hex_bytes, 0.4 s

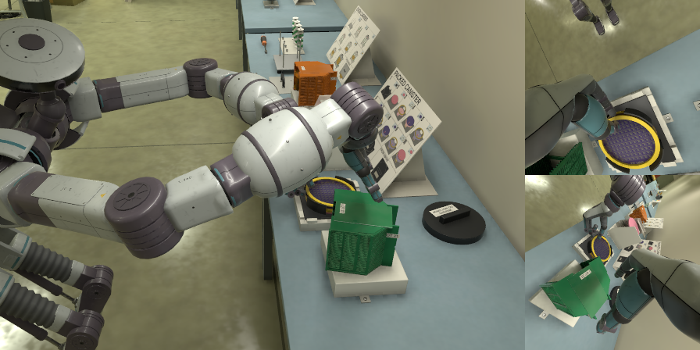R 243 655 956, 43 89 -11, -10 17 98, 75, tips 22 -7 153, 21 121 155, 9 55 93. L 125 851 1213, 71 70 5, 67 -70 25, 3, tips 21 -41 153, 24 -75 155, 9 -54 90. Base. Camera 933, 0 55 83, 100 0 0

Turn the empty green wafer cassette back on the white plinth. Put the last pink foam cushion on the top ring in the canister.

6387EB9F179A917B1B5EB8008008008008008008008008008E27AF5F26A27B7802F9F8008008008008008007FA800816800800800
